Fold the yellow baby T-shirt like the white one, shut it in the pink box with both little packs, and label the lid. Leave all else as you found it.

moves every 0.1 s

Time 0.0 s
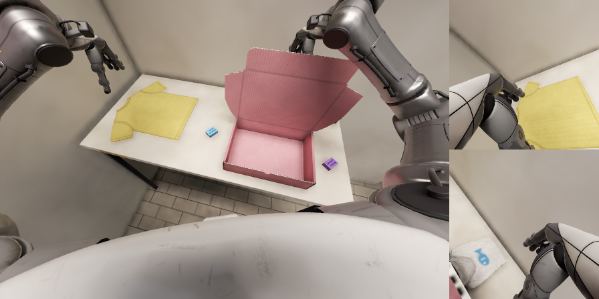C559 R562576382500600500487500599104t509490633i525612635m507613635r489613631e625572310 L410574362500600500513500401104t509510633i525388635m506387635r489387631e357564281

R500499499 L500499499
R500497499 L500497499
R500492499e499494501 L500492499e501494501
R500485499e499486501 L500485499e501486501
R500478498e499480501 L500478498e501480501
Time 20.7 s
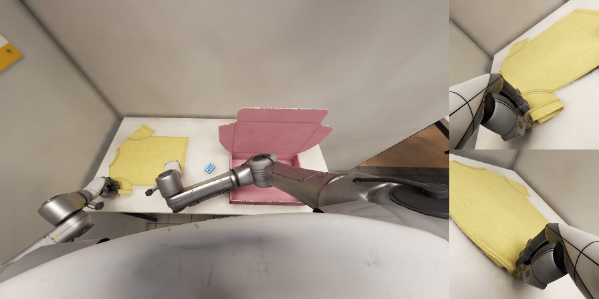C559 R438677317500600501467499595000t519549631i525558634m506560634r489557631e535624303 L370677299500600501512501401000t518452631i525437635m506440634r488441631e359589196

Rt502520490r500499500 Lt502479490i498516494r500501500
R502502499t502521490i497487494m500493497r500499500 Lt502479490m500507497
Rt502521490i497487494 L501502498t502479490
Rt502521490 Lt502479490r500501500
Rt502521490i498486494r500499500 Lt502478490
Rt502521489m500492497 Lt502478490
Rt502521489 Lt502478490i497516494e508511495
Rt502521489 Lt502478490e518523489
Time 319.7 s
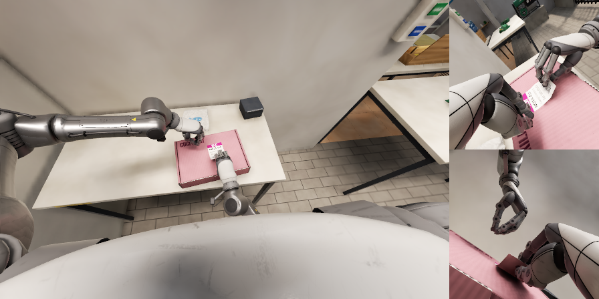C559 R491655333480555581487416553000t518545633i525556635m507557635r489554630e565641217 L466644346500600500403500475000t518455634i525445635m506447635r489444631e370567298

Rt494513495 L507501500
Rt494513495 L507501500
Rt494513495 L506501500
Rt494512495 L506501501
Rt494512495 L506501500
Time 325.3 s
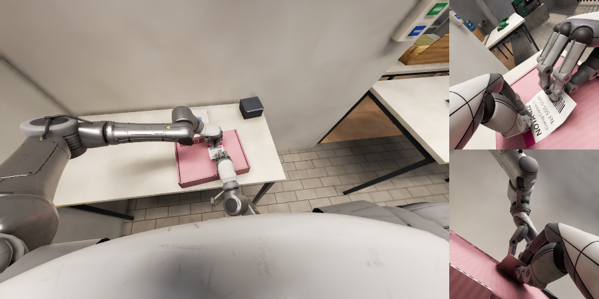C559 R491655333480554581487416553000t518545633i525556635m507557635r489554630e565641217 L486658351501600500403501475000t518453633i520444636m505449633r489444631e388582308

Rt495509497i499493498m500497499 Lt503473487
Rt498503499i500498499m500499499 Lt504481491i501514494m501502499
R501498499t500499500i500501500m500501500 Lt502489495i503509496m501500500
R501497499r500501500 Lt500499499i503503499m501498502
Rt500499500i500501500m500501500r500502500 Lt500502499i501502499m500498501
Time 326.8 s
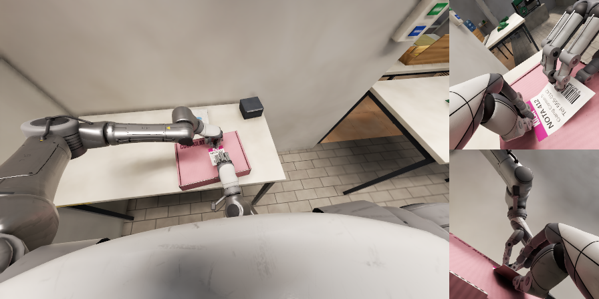C559 R493653327480554581487416553023t515528634i525567636m507568636r489568631e567639211 L486659351501600500403501475000t517457633i525446635m506447634r489444631e388582307

R502496490t500498499e502497493
Rt500502500e501499497
Rt501504501
Rt501505501
hold
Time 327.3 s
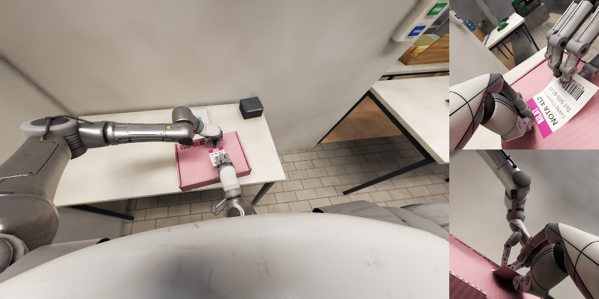C559 R493652325480555581487416553023t515530635i525569636m507570636r489570631e568638209 L486659352501600500403501475000t517457633i525446635m506447634r489444631e388582308

Lt500498499
hold
hold
hold
L500497499t500497500
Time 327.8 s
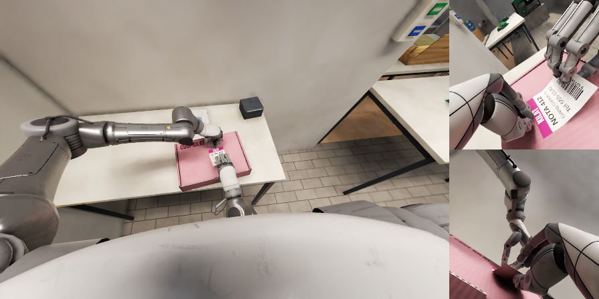C559 R493652325480554581487416553021t515532635i525569636m507570636r489570631e568638209 L486659352500600500403500475000t517457633i525445635m506447634r489444631e388582308

L500496498
L502496493i499501499
L504497487i499502499
L505497482
L505498481
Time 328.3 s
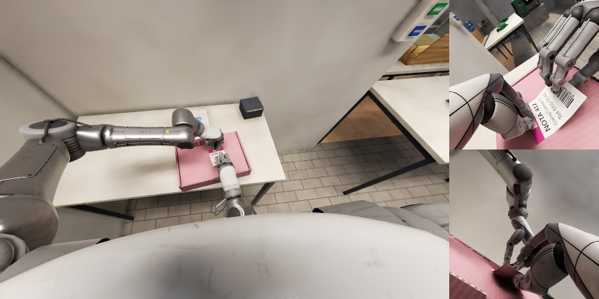C559 R493652325480555581487416553021t515532635i525569636m507570636r489570631e568638209 L487657347500600500403500475000t518456633i525444635m506446635r489444631e386584306

L503500485
L502501490
L502503494
L502504496
L501503497
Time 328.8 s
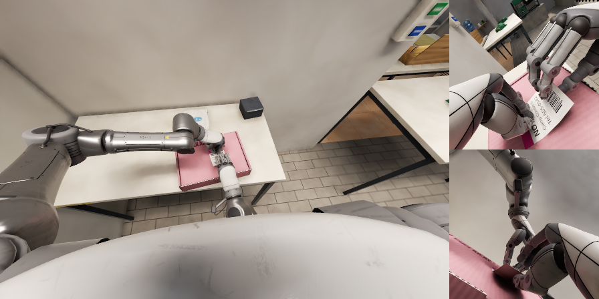C559 R493652325480555581487416553021t515532635i525569636m507570636r489570631e568638209 L488659342500600500403500475000t518456633i525444635m506446635r489444631e386586304

hold
Lt500497499
Li500503499
hold
hold
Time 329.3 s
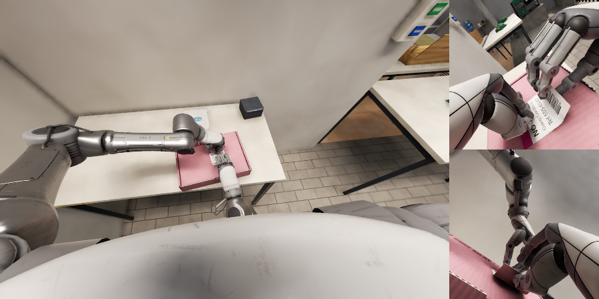C559 R493652325480555581487416553021t515532635i525569636m507570636r489570631e568638209 L488659342500600500403500475000t518455633i525445635m506446635r489444631e386587304

L500501499
L500503499
L500503499
L500504499
R500500500 L500505499
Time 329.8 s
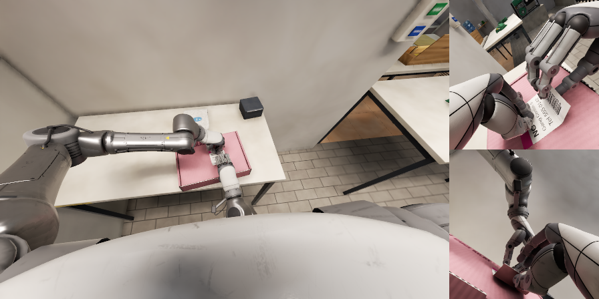C559 R493652325480554581487416553021t515532635i525569636m507570636r489570631e568638210 L488659343501600500403501475000t518456633i525446635m506446635r489444631e386587304

Lt501493498i499504499m500502500
Lt504481493i497510496m500505498
Lt503470486i496516492m499508496
Lt503471486i496516492
Lt503472487
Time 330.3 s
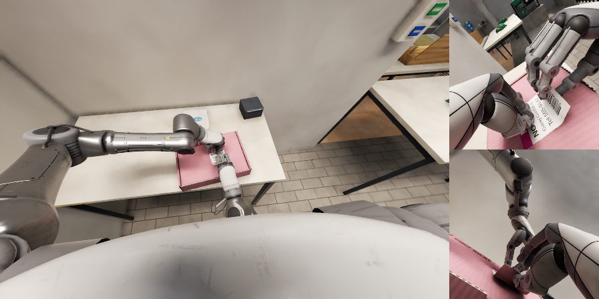C559 R493653325480554581487416553021t515532635i525569636m507570636r489570631e568638210 L488659343501600500403501475000t518452633i526446635m505450633r489444631e386587304

Lt503473487m500505497
Lt503474487
Lt503475487
Lt503475487
Lt503475487
Lt504479489i495514494m500503498
Lt503487494i496509496m500501499
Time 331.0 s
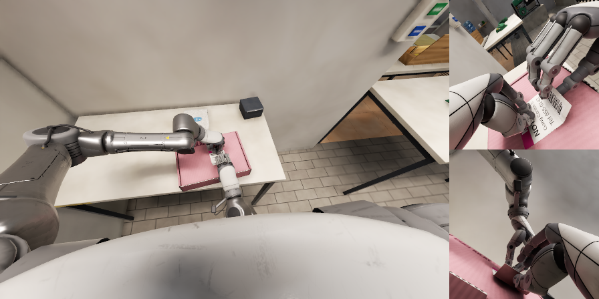C559 R493653325480554581487416553021t515532635i525569636m507570636r489570631e568638209 L488659343501600501403501475000t518451633i527446635m506450633r489444631e386587304

Lt501496498i497504499m500498501
Lt500503500i498500500m500497502
R501499498 Li500499500
R501499496 Lt500501499
R502499495
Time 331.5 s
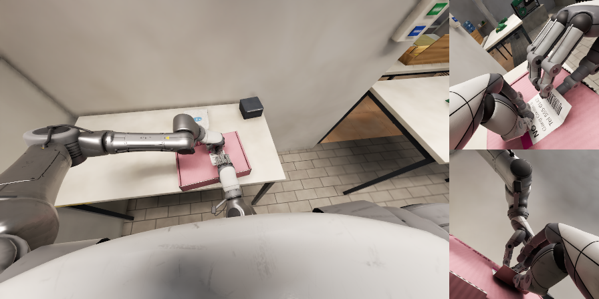C559 R493652325480555581487416553021t515532635i525569636m507570636r489570631e568638209 L489659343501600500403501475000t518456633i526446635m506448635r489444631e386587304

R502499494 L499505499m501499500
R501499493
R501499493
R502499494 L499506499
R502499494
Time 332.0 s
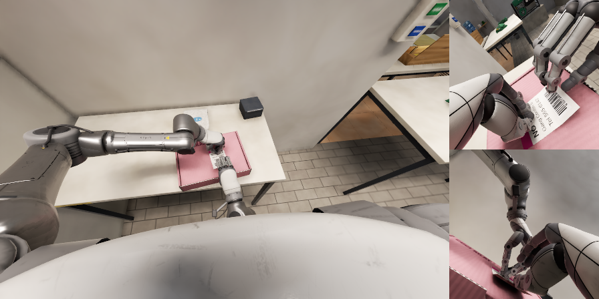C559 R494652321480554581487416553021t515532635i525569636m507570636r489570631e569637207 L489659343501600500403501475000t518456632i526446635m507447634r489444631e386587304

R502499494
R501499494
R502499494
R502499494
R502499494
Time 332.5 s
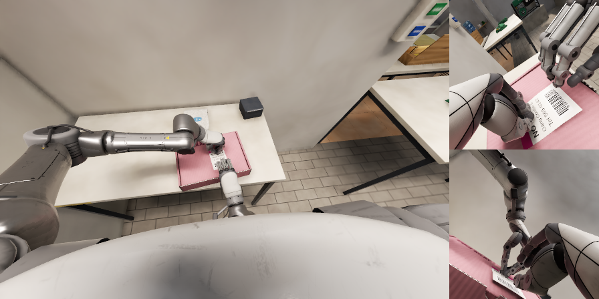C559 R495652318480554581487416553021t515532635i525569636m507570636r489570631e571636205 L489659343501600500403501475000t518456632i526446635m507447634r489444631e386587304

hold
R500500498
R500500499
hold
Rr500499500
R506490501t500497500i500503500m499503500r500503500
R514477503t500500499i500499500m499500500r500499500e502495490
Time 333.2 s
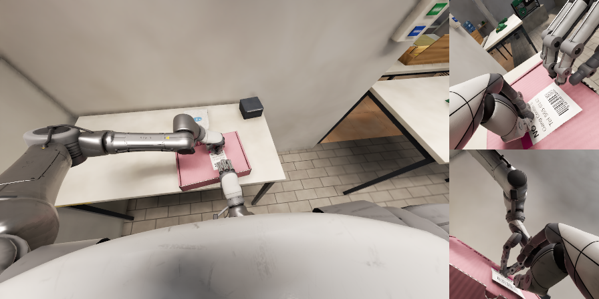C559 R496650318480554581487416553022t515531635i525570636m507570636r489570631e572635204 L489659343501600500403501475000t518456632i526446635m507447634r489444631e386587304

R521472505500499500500t500497500i500502500m500503500r500503500e505493488
R525476507t500500499i500499500m500500499r500499500e508494491
R529483509499499500500t499496500i500504500m500503499r500504500
R532487511498498500500t500499500i500501500m500500499r500501500
R534489512498497500500t499497500i500504500m500503500r500504500 Li500499501
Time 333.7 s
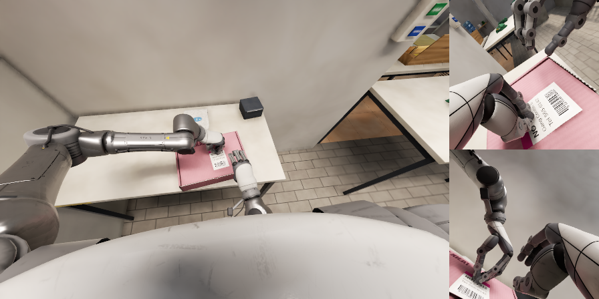C559 R509640322478556580485417554028t515528634i525573636m506573635r489573631e577632200 L489659343501600500403501475000t518456632i526446635m507447634r489444631e386587304

R536490514498498499500t500499500i500501500m500501500r500501500
R537490515498498499500t499496500i500504500m500504501r500504500
R536491514498498500500t500499500i500501500m500501500r500501500
R535491514498498499500t499496500i500504500m500504500r500503500
R535491514498498499500t500499500i500500499m500501500r499500500
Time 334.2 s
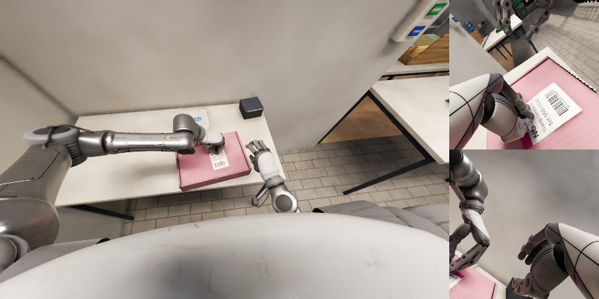C559 R527635329474560576481420557034t514526634i525576636m506576635r489577631e587630202 L489659343501600500403501475000t517457633i525447635m507447634r489444631e386587304

R535490513498498499500t499497500i500503500m500504500r500503500e503500501
R535490512497498499500t500499500i500501500m500501500r500501500e500501502
R534491512497498499500t499496500i500504500m500504500r500504500e503502505
R534492513497498499500t500499500i500501500m500501500r500501500e511501510 L498505499
R535492513497498498500t499496500i500504500m500503500r500504500e518498513
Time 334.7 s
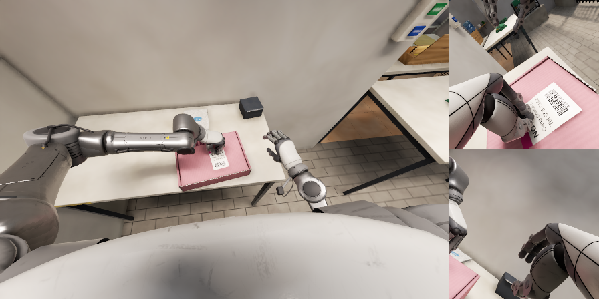C559 R545631336472564571477423560042t514522634i525579635m506580635r488580631e591630205 L488659343501600500403501475000t517457633i525447635m507447634r489444631e386587304

R535491512497498498500t499494500i500506500m500505500r500506500e525495514
R525493508t499491500i500509500m500509500r500509500e520495510
Rt498490500i500510500m500511500r500510500
Rt498489500i500511500m500511500r500511500
Rt498489500i500511500m500510500r500511500
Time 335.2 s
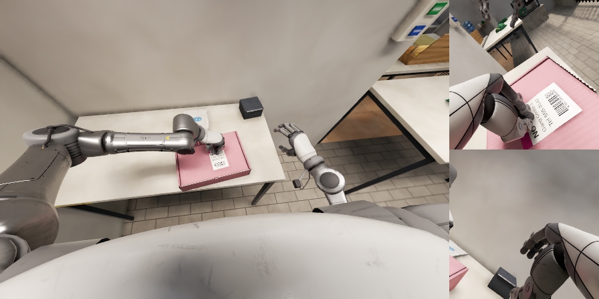C559 R556628339471566569475425562066t512510634i525592635m507592635r488593632e598628209 L488659343501600500403501475000t517457633i525447635m507447634r489444631e385587304

Rm500507500
L499506499
hold
R499500499
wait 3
L499505497i501497501
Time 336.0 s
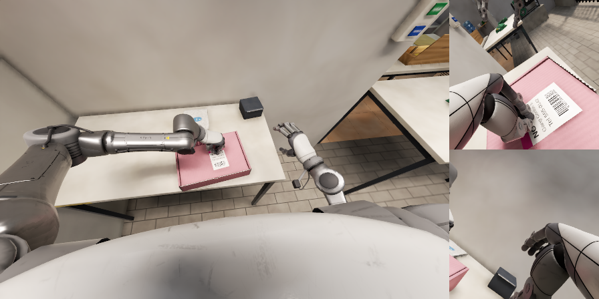C559 R555628339472566569475425562081t511502634i525599635m507599635r488600632e598629209 L488659343501600500403501475000t517457633i525447635m507447634r489444631e386587304

L499504494
L500504492
L501504490
L501504490
R500500499 L502504489
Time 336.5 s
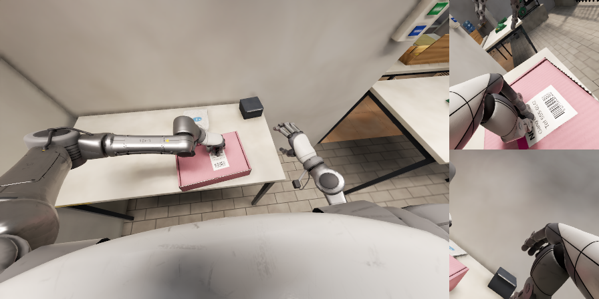C559 R555628339472566569475425562081t511502634i525599635m507599635r488600632e598628208 L489659340500600501403501475000t517457633i525447635m507447634r489444631e385588303

L502504489
L502504490
L501503491
L501503490
L501504490
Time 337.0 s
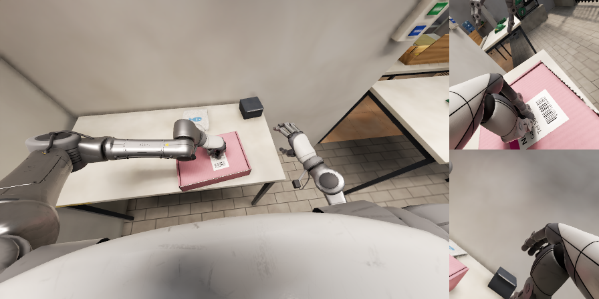C559 R555629339472566569475425562081t511502634i525599635m507599635r488600632e598628208 L490659336500600501403500475000t517457633i525447635m507447634r489444631e385591301

L501504490
L502503490
L502503491
L502504491
L501504490
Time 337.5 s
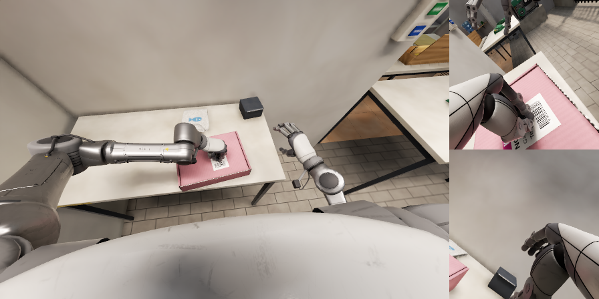C559 R555629339472566569475425562081t511502634i525599635m507599635r488600632e598628208 L491659332500600501403501475000t517457633i525447635m507447634r489444631e385593300

L501503490
L501503490
L502504490
L502504490
L501504490
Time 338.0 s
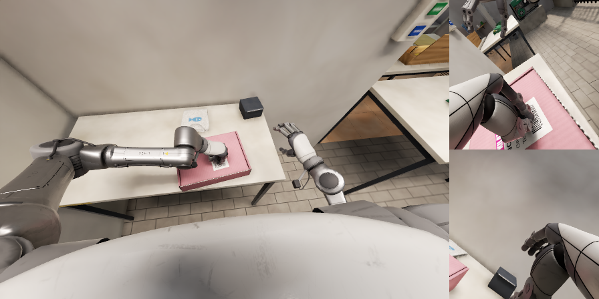C559 R555629339472566569475425562081t511502634i525599635m507599635r488600632e598628208 L492659329500600501403501475000t517457633i525447635m507447634r489444631e384595298

L501503490
L501504491
L501504491
L501504492
hold
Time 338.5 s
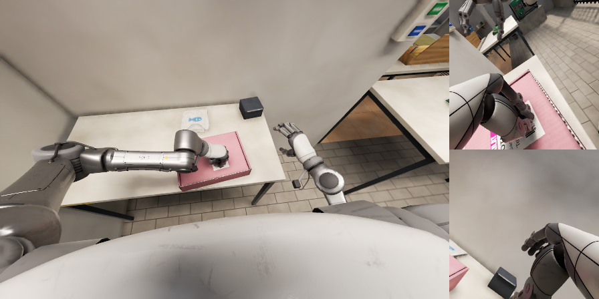C559 R555629339472566569475425562081t511502634i525599635m507599635r488600632e598628208 L493659325500600501403501475000t517457633i525447635m507447634r489444631e384597296

hold
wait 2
L498503497t500499500
L494503497
L490503496
L488504496t501497499
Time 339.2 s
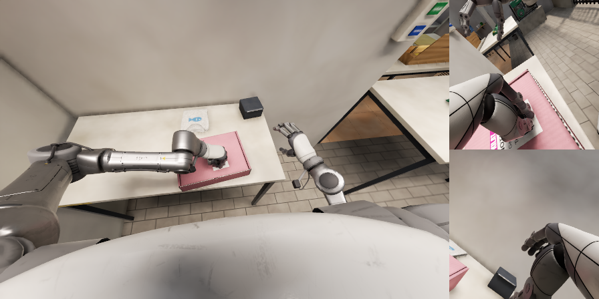C559 R555629339472566569475425562081t511502634i525599635m507599635r488600632e598628208 L490659324501600501403501475000t517457633i526443636m507447635r489444631e383596296

L488504498t503487494i498508496m499503498
L490504502t505477489i496516493m499507497
L492504507t505477488i495516492m499507496
L494504510t503487495i496510496m500504498
L495504511t500498499i497504498m500499500
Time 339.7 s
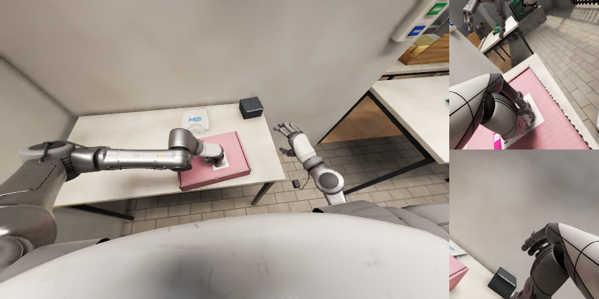C559 R555629340472566569475425562081t511502634i525599635m507599635r488600632e598629209 L488659327501600500403501476000t519450630i527445635m506450633r489444631e380593296

L495504510t499507502i499500500m501497502
L495504511t499507502
L495503511i499500501
L495503511m500498501
L495504511t499504501
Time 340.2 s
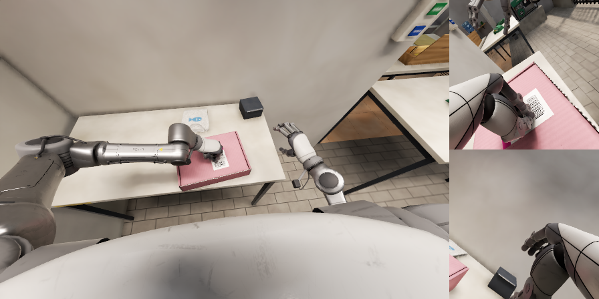C559 R555629340472566569475425562081t511502634i525599635m507599635r488600632e598629209 L486659332501600500403501476000t518454631i526445636m506449634r489444631e381591298

L495503511
L494503511
L495503511
L495504510t500499500i500501499
L495504510t502488496i498507497m500503499
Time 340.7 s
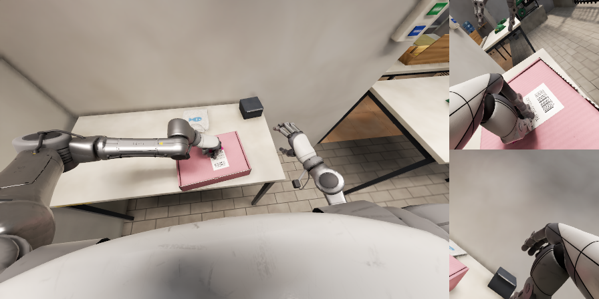C559 R555629339472566569475425562081t511502634i525599635m507599635r488600632e598629209 L485659337501600500403501476000t518456631i526445636m506447635r489444631e381588300

L495504510t505478490i497512494m500506497
L495504511t504481491i497511495
L495503511t502491496i498505498m499502499
L496503510t500501500i498500500m499499500
L502504507t499506501i498497501m500498500
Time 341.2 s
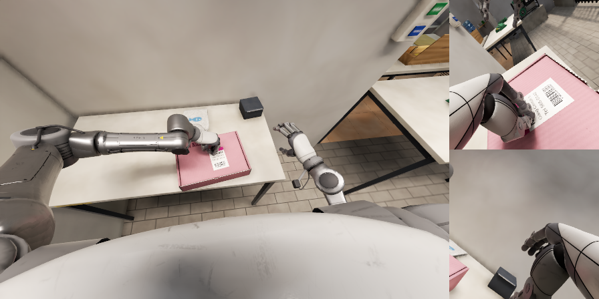C559 R555629339472566569475425562081t511502634i525599635m507599635r488600632e598629209 L483659342501600500403501475000t518453631i527446635m506448634r489444631e382585302

L508504505t499505501i499498501
L511503504m500499501
L512503504i501496502
L513503503
L513503502i502495502
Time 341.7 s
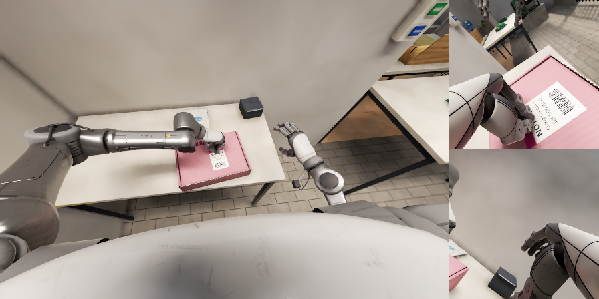C559 R556629339472566569475425562081t511502634i525599635m507599635r488600632e598628209 L489659344500600500403500475000t517458632i525449635m506448634r489444631e386587305

L513503502
L511503500t500500499
L508503496
L505503491
L504503488t500499500
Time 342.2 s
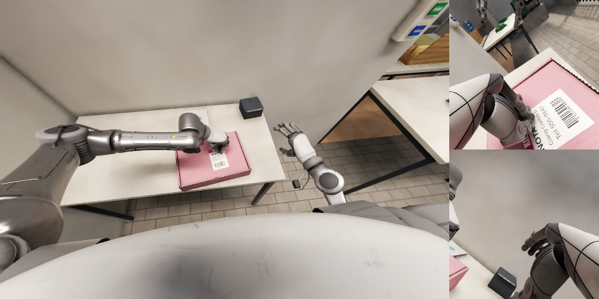C559 R555629339472567569475425562081t511502634i525599635m507599635r488600632e598628208 L493659343500600500403500475000t517459631i525448635m506448634r489444631e390589306

L503503487
L503503488t501492498i500499499m500500499
L502503488t504482493i499506497m500504498
L503503488t505475488i498510494m500506496
L503503488t503485493i499504497m500503498
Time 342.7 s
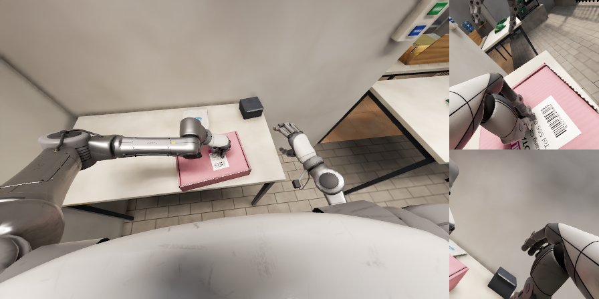C559 R555629339472566569475425562081t511502634i525599635m507599635r488600632e598628208 L495659338500600500403500475000t518453630i528449634m506449633r489444631e389592304

L502503488t501495498i499499500m500499500
L502504487t499506502i499494503m500497502
L503504487t499506502
L503504487i501495502
L503504487
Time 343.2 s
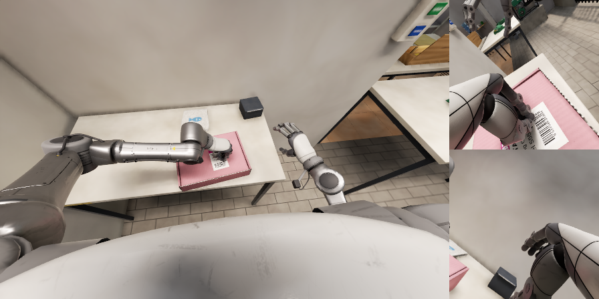C559 R555629339472566569475425562081t511502634i525599635m507599635r488600632e598628208 L497659333500600501403501475000t517458631i526447635m506447635r489444631e389595302

L503504488
L503503488t501494498i501499500m500501499
L502504487t504483493i499505497m500505498
L503504487t505476488i498510494m500507496
L502503488t503486494i499504498m500504498
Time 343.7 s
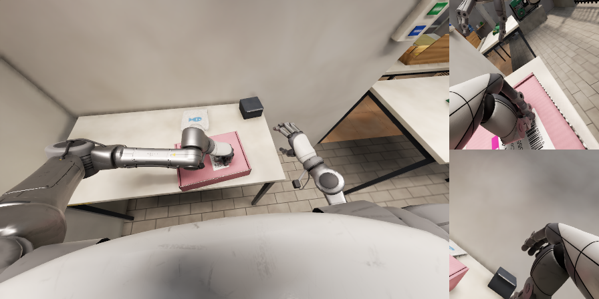C559 R555629339472566569475425562081t511502634i525599635m507599635r488600632e598628208 L498659328500600500403501475000t519452629i528448634m507449633r489444631e390598300

Lt501497499i499499501m499500500
Lt499506502i499494503m499497501
Lt499506501
Lt499504501i502494502
L500496500
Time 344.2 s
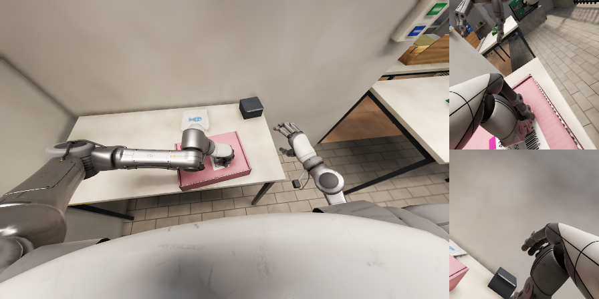C559 R555629339472566569475425562081t511502634i525599635m507599635r488600632e598629209 L498659327500600500403500475000t517459631i526447635m506446634r489444631e390598300

L500487500t501494498i501498500m500502499
L500478499t502489497i499504498m500503499
L498475498t501495500i499501499m500499500r500498500
L496476498500499499500t499507502i500492501m501492501r500494500
L492480499501496498500t497514503i500489501r500492500
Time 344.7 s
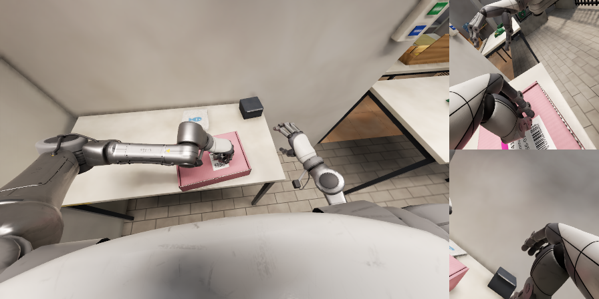C559 R555629339472566569475425562081t511502634i525599635m507599635r488600632e598628208 L497649326501600500403501474000t518457631i527441636m506443635r489441631e387593301

L486483500503493497500t498510503i500492501m500493501r500495500
L480485499504492496500t499507502i499493500m500493501r500494500
L473486499503491495500t499503501m500494500
L467487500503491495500t499505501i499494500m500492500r500493500
L463489501504492496500t500502501i499498500m500497500r500497500
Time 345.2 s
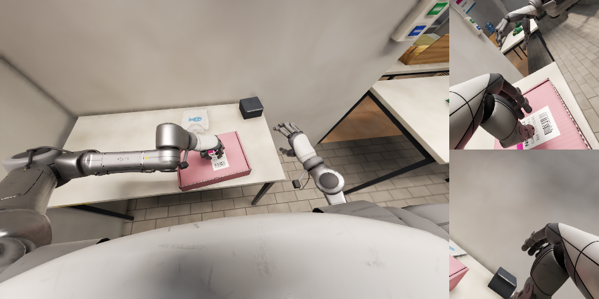C559 R555629339472566569475425562081t511502634i525599635m507599635r488600632e598628208 L485641327508599507409510460021t515468634i526430636m506432635r489431631e375594290

L460490501504492496500t499504500i499496499m500495500r500495500
L457490501503492496500t500501500i499499499m500498500r500498500
L456491501503491496500t499504500i500495500m500495500r500495500
L456492501503491496500t500501500i500499500m500498500r500498500
L458493500504492496500t499504500i500496500m500495500r500495500
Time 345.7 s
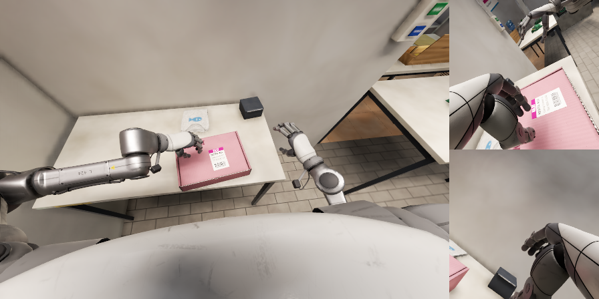C559 R556629339472566569475425562081t511502634i525599635m507599635r488600632e598628209 L463636328514598515417520448029t515472634i525427636m507427635r489426631e359587270

L460494500504492496500t500501500i500499500m500498500r500499500
L461494499504491496500t499504500i500495500m500495500r500496500
L462494499503491496500t500502500i500498500m500499500r500499500
L463495499504491495500t499505500i500496500m500496500r500495500
L463495499504491495500t500502500i500499500m500499500r500498500
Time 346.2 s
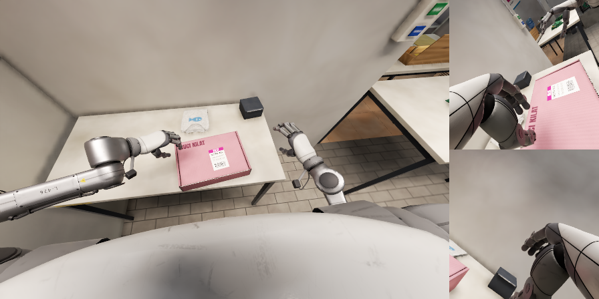C559 R556629339472566569475425562081t511502634i525599635m507599635r488600632e598628209 L444633329519595524428530437038t514477634i525422636m507422635r489421631e349580249

L462496498504491496500t499504500i500496500m500496500r500496500
L461496498504491496500t500501500i500499500m500499500r500499500
L461496498504491496500t499504500i500496500m500495500r500496500
L460496498504491496500t500501500i500499500m500499500r500499500
L460496498504491496500t499505500i500496500m500496500r500496500
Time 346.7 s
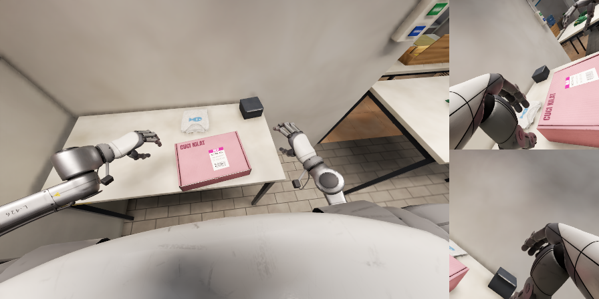C559 R556629339472566569475425562081t511502634i525599635m507599635r488600632e598628209 L425631329522592532440539430046t514480634i525418636m507418635r489418631e346574229

L459497498503490495500t500501500i500499500m500499500r500499500
L459498497503490495500t499504500i500496500m500496500r500496500
L458499497504491496500t500501500i500499500m500499500r500499500
L458499497504491496500t499504500i500496500m500496500r500496500
L463499497504491497500t499507500i500493500m500494500r500493500
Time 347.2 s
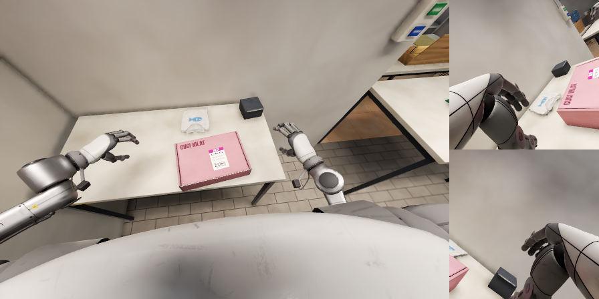C559 R556629340472566569475425562081t511502634i525599635m507599635r488600632e599629209 L402629328524588542457548424054t513484634i525414636m507414635r489413631e347573212

L478500498502494498500t498510500i500490500m500490500r500490500
Lt498511500i500489500m500489500r500489500
Lt498510500i500490500m500490500r500490500
Lr500494500
hold
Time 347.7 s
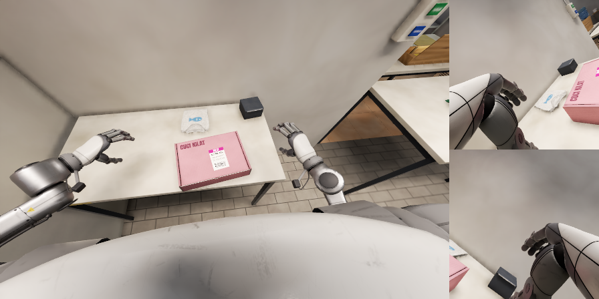C559 R556629340472567569475425562081t511502634i525599635m507599635r488600632e598629209 L398629328524587544460550423082t511498634i525400636m507400635r489399631e349574208

hold
hold
hold
hold
hold
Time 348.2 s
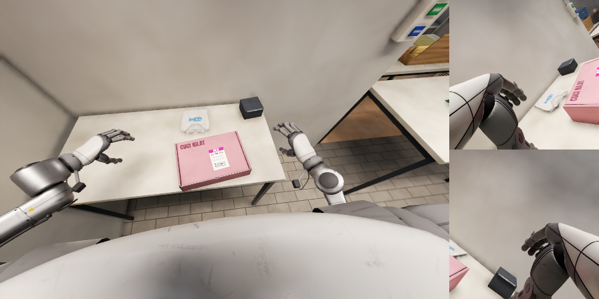C559 R556629340472567569475425562081t511502634i525599635m507599635r488600632e598629209 L398629328524587544460550423084t510499634i525399636m507399635r489399631e349574208

hold
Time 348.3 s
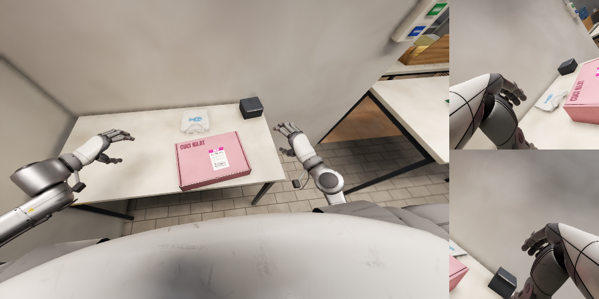C559 R556629340472567569475425562081t511502634i525599635m507599635r488600632e598629209 L398629328524587544460550423084t510499634i525399636m507399635r489399631e349574208

hold
hold
hold
hold
hold
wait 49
done
